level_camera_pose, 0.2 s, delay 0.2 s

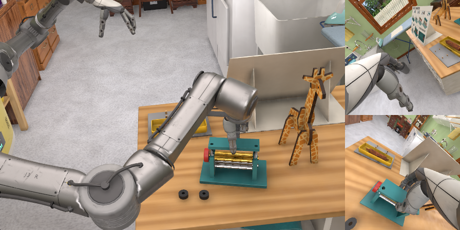R 115 633 799, 0 100 -1, 20 1 98, 40, tips 14 22 134, 26 78 135, 7 78 135, -11 46 60. L -256 492 1343, 0 100 0, -98 0 -17, 104, tips 9 10 133, 25 -112 135, 6 -113 135, -11 -113 131. Camera 758, -5 55 83, 100 8 0
R529658450500600499520501598040t500500500i500500500m500500500r500500500 L436623586500600500402500483104t500500500i500500500m500500500r500500500

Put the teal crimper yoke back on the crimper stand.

R529659450500600499521501598025t502520495i499490498m499490497
